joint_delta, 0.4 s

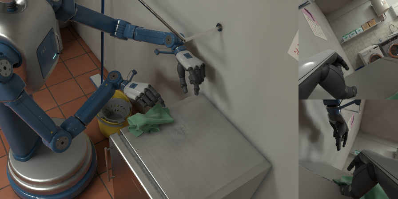R joints 22 2 -60 99 -72 -89 84, 714 44 892, 79 -26 -55, 44 -37 81, 38, tips 21 26 176, 21 107 178, 9 62 105, -14 57 94, -30 56 85. L joints 46 31 -35 94 76 -43 -15, 860 54 1036, 30 -55 -78, -57 56 -61, 44, tips 21 -21 177, 22 -112 178, 9 -62 106, -14 -57 94, -30 -55 84. Torso joints 363. Camera 846 -1044 2176, -11 65 -75, 98 22 4

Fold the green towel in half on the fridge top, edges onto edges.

R498500498497497500504492t500505500i500494500m500500500r500500500l500500500 L500500500500500500500499t500500500i500500500m500500500r500500500l500500500
